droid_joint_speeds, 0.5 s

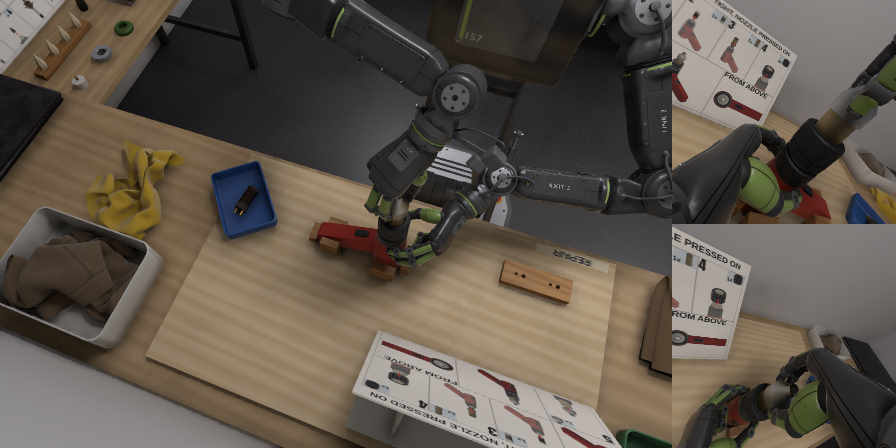R joints 118 20 -106 103 -100 94 -65, 492 -76 259, 1 1 -100, 82 -58 0, 32, tips 16 22 124, 24 69 125, 6 68 125, -10 43 56, -22 41 51. L joints 50 31 -81 113 -13 -47 151, 491 -68 128, 28 -90 -34, -96 -29 0, 53, tips 15 -14 124, 24 -80 126, 6 -82 125, -10 -43 56, -22 -42 51. Torso joints 408. Camera 857 -14 962, -38 -19 -91, -36 93 -4

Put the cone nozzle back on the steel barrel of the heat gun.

[0.01, -0.01, 0.01, -0.01, 0.02, 0.01, -0.01, 0.49, -0.005, -0.088, 0.024, 0.004, 0.060, 0.012, 0.000, 0.057, 0.013, 0.000, -0.001, 0.004, 0.000, 0.000, 0.000, -0.04, 0.03, 0.06, 0.03, 0.03, 0.01, -0.06, 0.26, 0.002, 0.065, 0.008, 0.002, -0.045, 0.003, 0.001, -0.046, 0.005, 0.000, 0.002, 0.004, 0.000, 0.000, 0.000, -0.001]
